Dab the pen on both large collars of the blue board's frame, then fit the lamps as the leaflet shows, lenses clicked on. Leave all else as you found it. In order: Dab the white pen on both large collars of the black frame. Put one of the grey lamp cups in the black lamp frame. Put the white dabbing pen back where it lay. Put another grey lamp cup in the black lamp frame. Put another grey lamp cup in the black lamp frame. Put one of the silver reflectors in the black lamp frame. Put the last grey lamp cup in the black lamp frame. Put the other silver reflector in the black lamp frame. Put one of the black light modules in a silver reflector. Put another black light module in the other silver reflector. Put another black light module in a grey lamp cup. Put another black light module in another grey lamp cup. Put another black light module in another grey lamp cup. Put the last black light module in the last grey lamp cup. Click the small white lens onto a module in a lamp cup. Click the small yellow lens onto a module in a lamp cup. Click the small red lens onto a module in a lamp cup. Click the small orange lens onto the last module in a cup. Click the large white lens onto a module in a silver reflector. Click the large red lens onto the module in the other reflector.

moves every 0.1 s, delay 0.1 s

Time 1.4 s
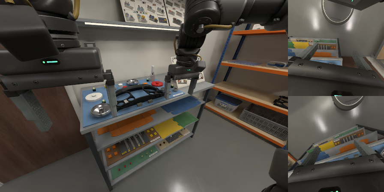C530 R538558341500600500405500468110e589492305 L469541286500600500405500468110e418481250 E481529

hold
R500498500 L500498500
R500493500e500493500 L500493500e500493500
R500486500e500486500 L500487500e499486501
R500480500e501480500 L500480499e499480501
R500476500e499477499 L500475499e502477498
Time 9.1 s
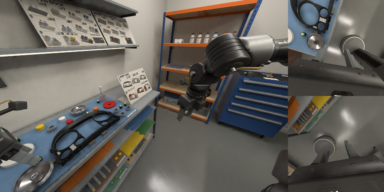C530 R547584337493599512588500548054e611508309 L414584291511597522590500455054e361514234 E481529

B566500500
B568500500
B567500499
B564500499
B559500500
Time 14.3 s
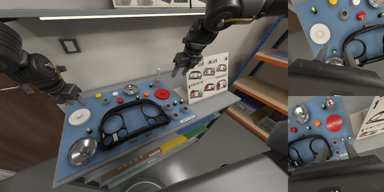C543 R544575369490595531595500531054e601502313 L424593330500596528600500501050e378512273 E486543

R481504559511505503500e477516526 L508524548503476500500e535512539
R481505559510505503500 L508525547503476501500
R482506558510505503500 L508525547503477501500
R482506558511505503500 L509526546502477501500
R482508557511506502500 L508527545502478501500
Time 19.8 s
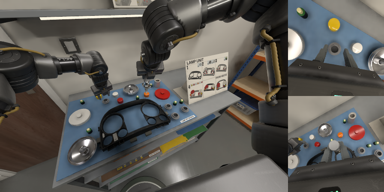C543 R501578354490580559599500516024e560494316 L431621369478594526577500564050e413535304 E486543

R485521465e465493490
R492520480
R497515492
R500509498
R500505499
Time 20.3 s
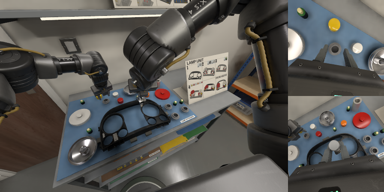C543 R496586342490581558599500516024e548493314 L431621369478594526577500564050e413535304 E486543

R500504499
hold
R500501500
hold
hold
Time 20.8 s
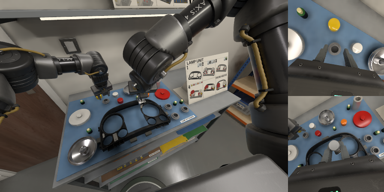C543 R496588342490581558599500516024e548494315 L431621369478594526577500564050e413535304 E486543

hold
R500511500
R500522500
R500524500
R500516500
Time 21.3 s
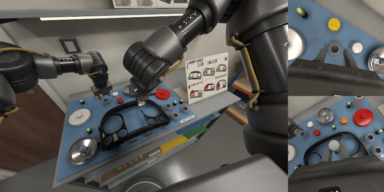C543 R496595342490581558599500516024e544498318 L431621369478594526577500564050e413535304 E486543

R500508499
hold
hold
R500504501
R500496501
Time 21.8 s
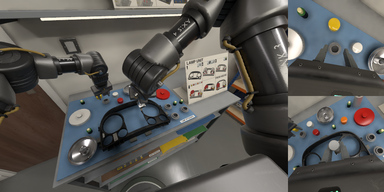C543 R496595342490580559599500516024e543499319 L431621369478594526577500564050e413535305 E486543

R498487499
R486482493e495487486
R472483486e478488482
R459489481e463493480
R453496479e456499481 L499501499
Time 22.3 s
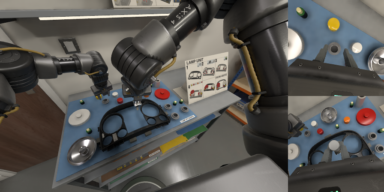C543 R486589337490581558599500516024e537494312 L431621369478594526577500564050e412535305 E486543

R454504480e455505483 L499507500
R461509483e460509486 L500512500
R475513489 L500516499
R487514494 L500516499
R496513498 L500512500
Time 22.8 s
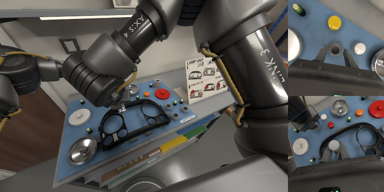C543 R469593330490581558599500516024e519499307 L431627368478594526577500564050e412539305 E486543

R500511499 L501506500
R500507499
R500506499
hold
R500506501 L499501501500500500460
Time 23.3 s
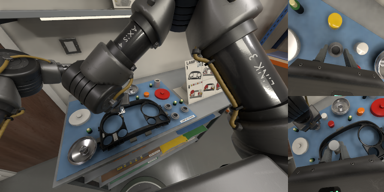C543 R469595330490580559599500516024e517500307 L431629369478594526577500564050e412540306 E486543

L500502501500500500460
L500501501500500500460
L500501501500500500460
L500500501500500500465
hold
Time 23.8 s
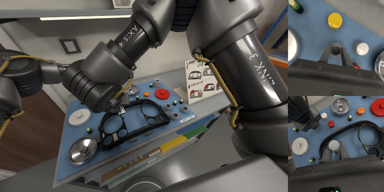C543 R469595330490580559599501516024e517500307 L431629369478594527577500564034e412540306 E486543

hold
hold
hold
hold
L499501501
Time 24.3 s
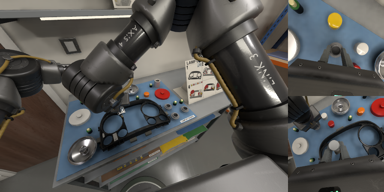C543 R469595330490580559599501516024e517500307 L431629369478594527577500564034e412540306 E486543

L499501502
hold
hold
hold
R501496501
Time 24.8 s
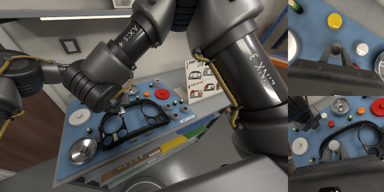C543 R469595330490580559599501516024e517500307 L430629369478594527577500564034e412540306 E486543

R502485502
R506472509
R513464518 L500500500
R522469532e540485508 L500495500
R529478544 L501487499
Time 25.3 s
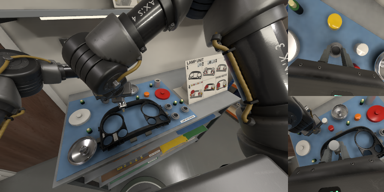C543 R474583337490581558599500516024e530493308 L430628369478594527577500564034e412540306 E486543

R533487550 L503476497
R534492550 L506470492e499476493
R535495551 L511470481500500499500e496474491
R535496550 L518476471500500498500e495472489
R534497550 L521483465500500498500e497473489
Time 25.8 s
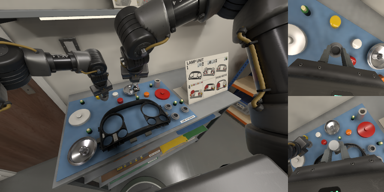C543 R491579363490581558599500516024e552496318 L435615362480594527577498564034e410529302 E486543

R534498550 L522488464500500498500e498478490
R534500550 L523491463500500498500e497484492
R534501551 L524492462501500498500e502482492
R534501551 L524494462500500498500e507479492
R534503550 L524496462500500497500e509482493
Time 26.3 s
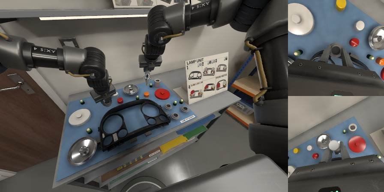C543 R508579389490581558599500516024e568504325 L447610343483594529577495563034e411518297 E486543

R534504550 L524497462
R532506549e516524514 L524498462500500498500
R530508546e512525514 L524499462500500498500
R528510541 L524500462500500497500
R520513530 L525500461501500497500
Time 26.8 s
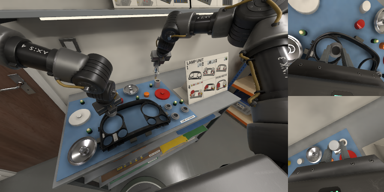C543 R525583413490581558599500516024e575515331 L459609324486594530577491563034e417512295 E486543

R510514517e504520509 L525501462
R502511506e503516507 L523503464500500498500
R500507501 L521506467500500498500
L516509477
L510510486
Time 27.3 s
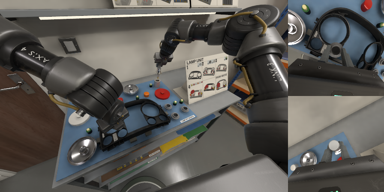C543 R528588418490581558599500516024e576521334 L470611307489594532576487563034e429510296 E486543

L505508494
L501505498
L500503500
hold
hold
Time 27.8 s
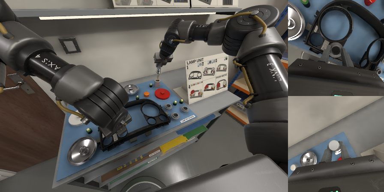C543 R527588418490581558599500516024e576521334 L471614306489594531576488563034e432512298 E486543

hold
hold
hold
L500499499
hold
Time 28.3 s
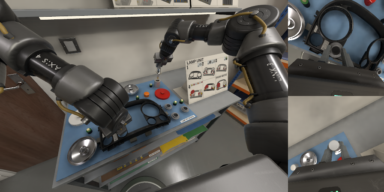C543 R527588418490581558599501516024e576521334 L471614306489594531576488563034e432512297 E486543

hold
hold
R500506500
R500512500
R500520500 L500504498
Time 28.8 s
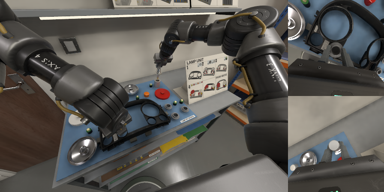C543 R527590418490581558599500516024e576522334 L471614306489594531577488563034e432512298 E486543

R500523500 L501508497
R500524499 L501510498
R500522499 L501510500
R500517499e503514505 L501509500
R500512500e505514504 L501508500
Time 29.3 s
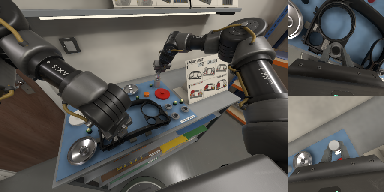C543 R527601418490581558599500516024e577529337 L471618305489594531576488563034e434516300 E486543

R500508500 L501505500
R500505500500500500519 L501503500500500500515
R500503499 L500502499500500499511
hold
L499500500500500500500
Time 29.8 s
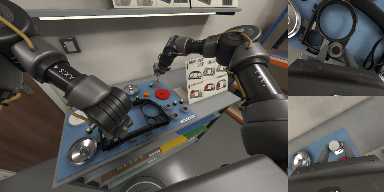C543 R527604418490581558599500516043e578532338 L472620305490594531576487563049e434518301 E486543

hold
hold
hold
hold
hold
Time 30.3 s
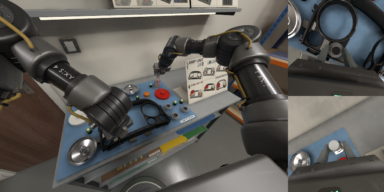C543 R527604418490581558599500516043e578532338 L472620305490594531576487563045e434518301 E486543

hold
R500486500 L499490499e498488494
R500473500 L500480500500502500505
R499464499 L510475507501509501500
R501467496500498499506 L523477515502519503500
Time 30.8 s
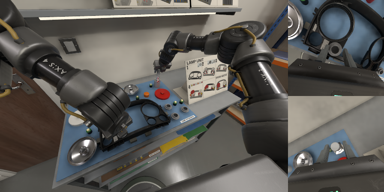C543 R528596418490581558599501516043e578527336 L473614306491594532580487559047e433512298 E486543

R510481482498492499500 L534484525503526504500
R521497466496485499500 L541492530504530504500
R528508456495480499500 L545497532505532504500
R530513451494478498500e557502478 L547498531506533504500e515509505
R528516450494478498500e552505477 L545500531506533502500e512510505
